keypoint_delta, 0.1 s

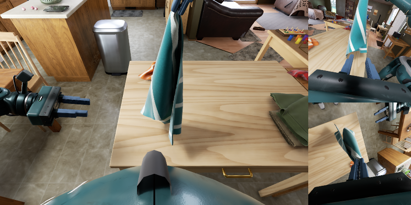R 49 85 329, -30 90 30, -94 -33 6, 4. L -209 339 286, 96 26 13, 13 0 -99, 36. Base. Head 0 48. Camera 1421, 0 74 67, 100 0 0

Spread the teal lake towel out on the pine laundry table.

R500499500503502496497498504 L504506499498504500498503500 B500500500 E500500
